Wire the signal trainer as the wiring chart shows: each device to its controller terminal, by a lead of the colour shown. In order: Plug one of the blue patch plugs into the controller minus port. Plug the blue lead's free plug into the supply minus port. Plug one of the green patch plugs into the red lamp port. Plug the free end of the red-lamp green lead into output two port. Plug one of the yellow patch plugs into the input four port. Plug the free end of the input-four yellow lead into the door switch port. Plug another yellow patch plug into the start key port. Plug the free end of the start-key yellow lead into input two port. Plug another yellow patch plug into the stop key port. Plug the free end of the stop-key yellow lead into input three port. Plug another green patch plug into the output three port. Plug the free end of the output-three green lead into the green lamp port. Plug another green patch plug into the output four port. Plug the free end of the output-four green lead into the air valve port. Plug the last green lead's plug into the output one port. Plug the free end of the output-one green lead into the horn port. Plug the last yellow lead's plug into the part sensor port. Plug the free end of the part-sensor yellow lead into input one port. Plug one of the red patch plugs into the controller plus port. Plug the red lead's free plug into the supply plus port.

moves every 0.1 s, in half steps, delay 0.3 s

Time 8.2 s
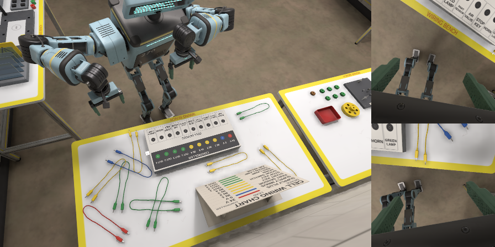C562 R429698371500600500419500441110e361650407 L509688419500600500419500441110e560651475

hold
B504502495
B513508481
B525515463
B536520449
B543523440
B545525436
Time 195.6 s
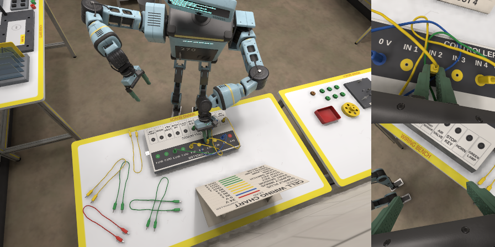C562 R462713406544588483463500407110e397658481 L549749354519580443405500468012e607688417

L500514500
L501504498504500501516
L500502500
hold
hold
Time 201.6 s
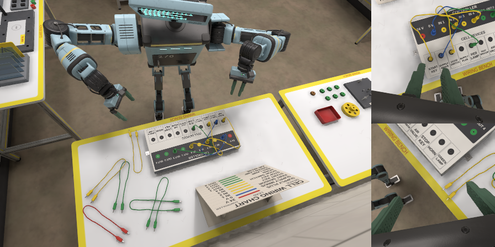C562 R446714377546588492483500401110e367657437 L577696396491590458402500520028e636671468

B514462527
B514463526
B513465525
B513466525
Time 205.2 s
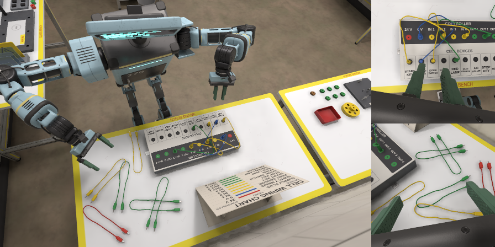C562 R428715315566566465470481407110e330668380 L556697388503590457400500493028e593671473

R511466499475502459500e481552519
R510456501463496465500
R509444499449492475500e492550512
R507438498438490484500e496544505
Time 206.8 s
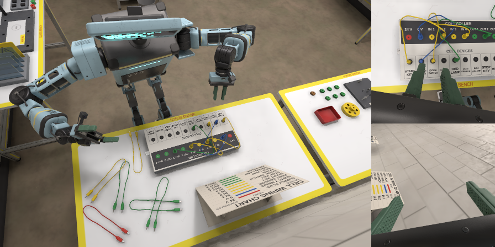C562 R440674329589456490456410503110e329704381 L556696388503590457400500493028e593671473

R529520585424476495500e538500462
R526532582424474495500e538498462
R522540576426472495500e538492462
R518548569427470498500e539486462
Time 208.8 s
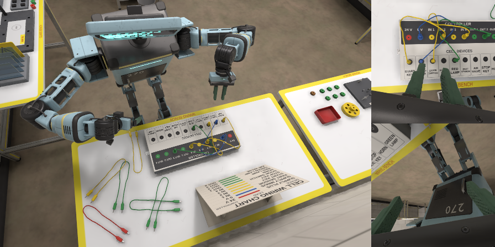C562 R445714366515576563401508513110e364684351 L556696388503590457400500493028e593671473

R488502484487490506500
R492500487490494505500e504484499
R494502492492496504500 Le499494502
hold
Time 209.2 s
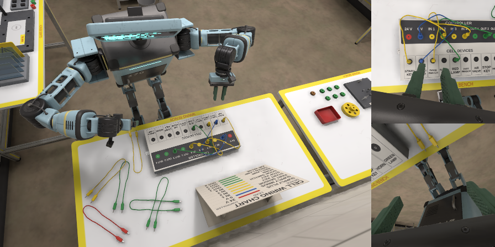C562 R442716361503585552400502502110e367680350 L556696388503590457400500493028e593672473

R501500498
hold
hold
hold
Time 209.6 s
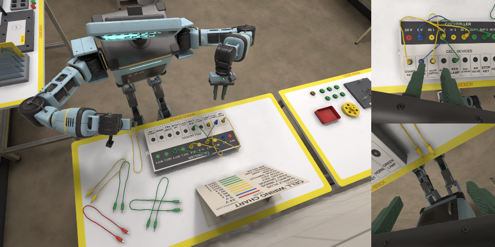C562 R441716360500587549400500499110e367678351 L556696388503590457400500493028e593671473

R504510501504500499460
R508526502508500501460
R511540504512498502460
R513548504515498500460
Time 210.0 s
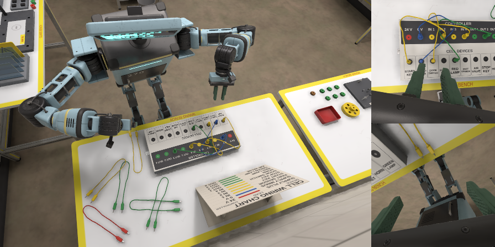C562 R441716360500587549400500499110e367678351 L556696388503590457400500493028e593671473

R517558505517498499460
R519568506519498500465
R522574505521498500500
R522574505518498502500
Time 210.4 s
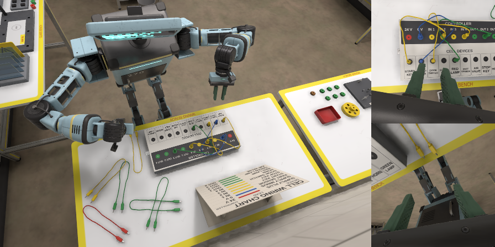C562 R443724360499583556400500498061e370683349 L556696388503590457400500493028e593671473

R516572503515498500500
R508564501508500501500
R502552501e508520501
R501540503
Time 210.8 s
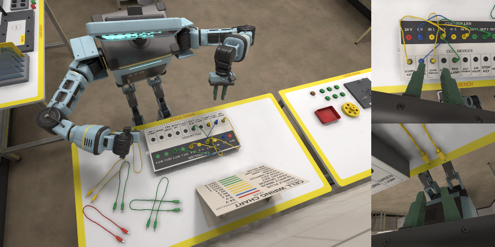C562 R448739361498573568400500497026e376693347 L556696388503590457400500493028e593671473

R500528500
R500518500
R500510500
hold
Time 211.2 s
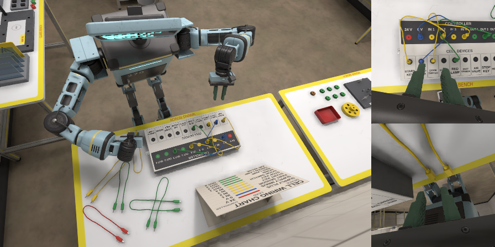C562 R449751362497571571400500496026e379699348 L556696388503590457400500493028e593671473

hold
hold
R499506504
R498514508
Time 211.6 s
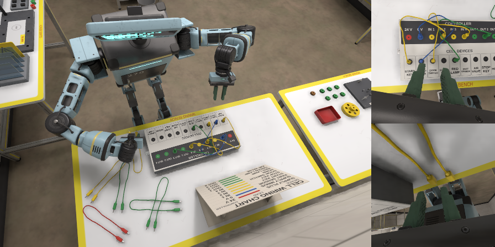C562 R449754362497571570400500497026e379700348 L556696388503590457400500493028e593671473

R498522512
R500524515501500498500
R499524516
R499520516
R500516513
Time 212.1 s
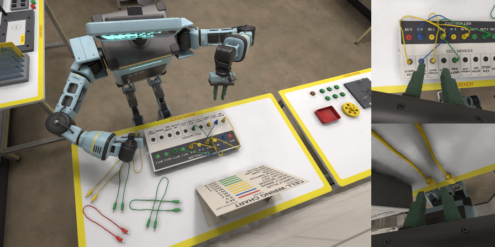C562 R449756363497571570400500497026e378701348 L556696388503590457400500493028e593671473

R499514508
R500510506
R501506504
hold
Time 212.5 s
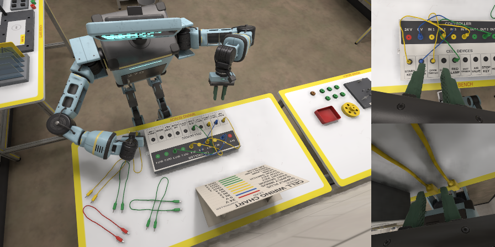C562 R449761367498571571400501497026e378704349 L556696388503590457400500493028e593671473

hold
R500500500500500500474
hold
hold
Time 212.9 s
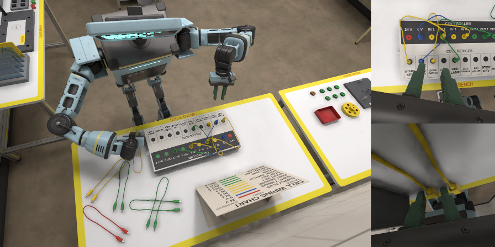C562 R449762368498571571400500497026e378705349 L556696388503590457400500493028e593671473

hold
hold
hold
R499486497
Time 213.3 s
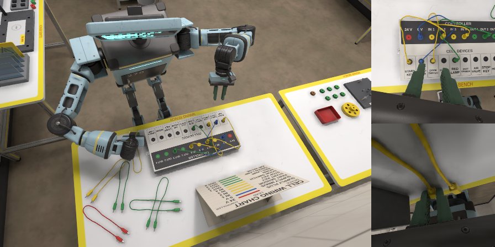C562 R449762368498571571400500497012e378705349 L556696388503590457400500493028e593671473

R500470494
R501456490e497474495
R499448489
R504440487494498498500
R509438484489496496500
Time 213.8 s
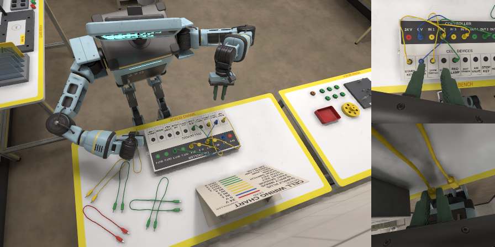C562 R449758367498571571400501497012e377703349 L556696388503590457400500493028e593671473

R518448485481494494500
R525464489473492491500
R530476491468490488500
R530482491468490488500e512468495
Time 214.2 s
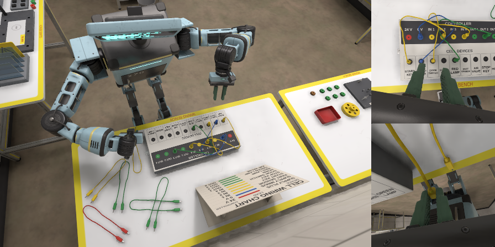C562 R450745363498575566400502495012e377696348 L556696388503590457400500493028e593671473

R528484490468490488500
R528486490468490488500
R530486491470490488500
R528486490470490490500
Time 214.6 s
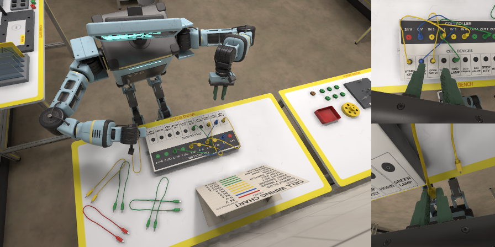C562 R456740361501588547401508486012e379690346 L556697388503590457400500493028e593671473

R528486490468490490500
R530486493468490488500
R530486493468492488500
R532486493468490488500
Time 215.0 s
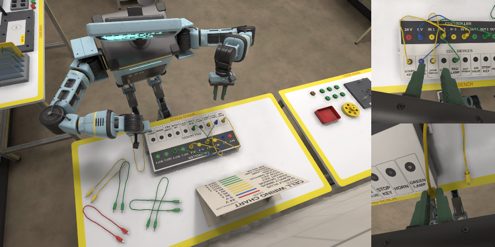C562 R463737359505597525404511476012e382685346 L556696388503590457400500493028e593671473

R533488496468490488500
R533488496468490488500e521478500
R532490498470490490500
R534494500470492490500
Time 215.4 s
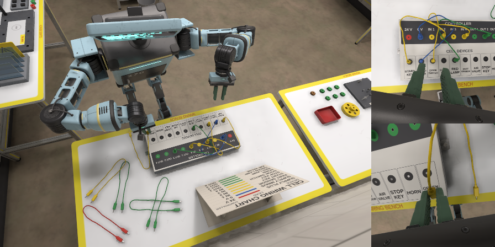C562 R470734358514599499407513465012e386681345 L556696388503590457400500493028e593671473

R537498503468490488500
R536498505468490488500
R537498508468490488500
R539500508468490490500
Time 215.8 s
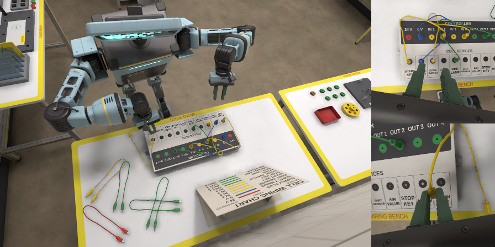C562 R477732357521595479411511457012e391678345 L556696388503590457400500493028e593671473

R539502510468490490500
R538504512470490488500
R536504512472492489500
R532508510476492490500
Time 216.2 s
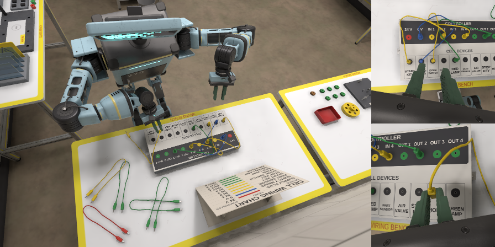C562 R485732359531586459415506448012e399677345 L556696388503590457400500493028e593671473

R529522509481494494500
R525532508487496496500e536516505
R517534505
R510532503
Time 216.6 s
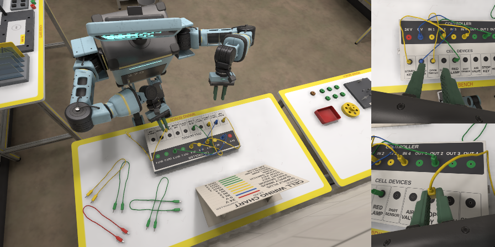C562 R493734361541574446419502442012e409678346 L556696388503590457400500493028e593671473

R506526502
R504514501
R502506501
hold
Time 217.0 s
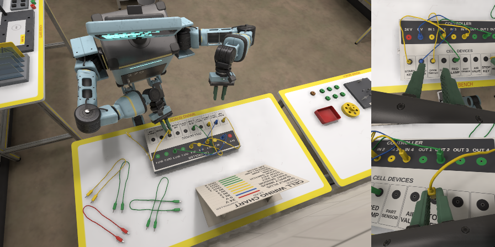C562 R496741362542571443419500441012e415683347 L556696388503590457400500493028e593671473

hold
R500504500
R500506500
R500508500
R500508500
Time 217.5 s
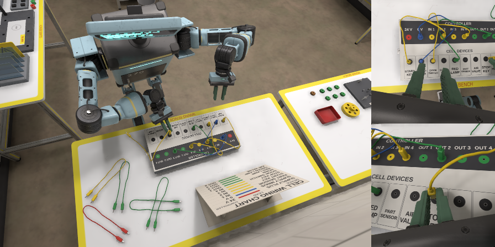C562 R497742362542571443420500441012e415683347 L556696388503590457400500493028e593671473

R500506500
R500506500
R500506500
R500506500
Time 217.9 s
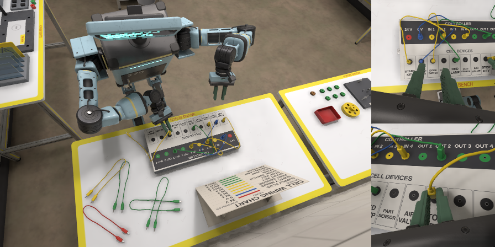C562 R497744362542571443420500441012e416684347 L556696388503590457400500493028e593671473

R500504500
R500504500
R500504500
hold
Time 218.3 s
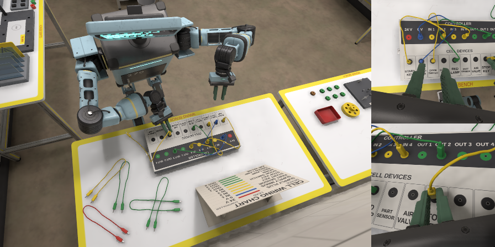C562 R497745362542571443420500441012e416685347 L556696388503590457400500493028e593671473

hold
R502506501
R502510501
R500514500
